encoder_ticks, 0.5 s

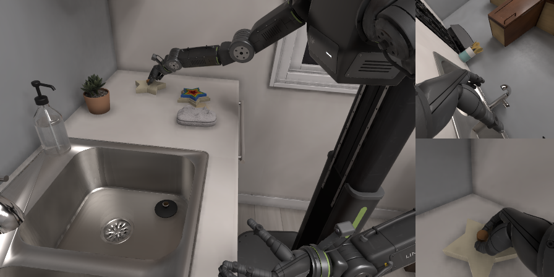R joints 37 23 0 36 -11 -32 90, 653 -505 951, 58 12 -81, 21 -98 0, 12, tips 13 22 104, 13 57 105, 5 36 63, -9 34 56, -18 33 50. L joints -42 24 19 101 20 34 106, 347 409 1072, 84 -51 17, -52 -86 -3, 81, tips 13 10 103, 18 -89 104, 3 -89 105, -11 -90 102, -24 -88 86. Torso joints 930. Base. Camera 427 674 1472, -4 -82 -58, -100 2 5
2469,2315,2054,2457,1921,1687,3071,12,13,22,104,13,57,105,5,36,63,-9,34,56,-18,33,50,1565,2319,2259,3199,2279,2432,3256,81,13,10,103,18,-89,104,3,-89,105,-11,-90,102,-24,-88,86,930,0,0,2048

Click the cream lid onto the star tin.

2413,2334,2061,2599,1986,1603,3018,0,13,29,102,13,51,103,5,36,58,-8,34,51,-17,33,46,1564,2319,2259,3200,2279,2433,3256,81,13,10,103,18,-89,104,3,-89,105,-11,-90,102,-24,-88,86,930,0,0,2048
